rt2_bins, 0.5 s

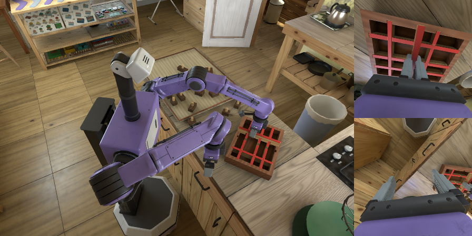R 392 -160 337, 0 0 -100, 0 100 0, 94. L 629 170 128, 0 0 -100, 32 95 0, 11. Base. Camera 344 -596 1067, -11 65 -75, 99 16 0

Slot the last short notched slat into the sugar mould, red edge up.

0 128 128 128 128 128 128 0 129 129 113 127 130 128 255 128 128 128
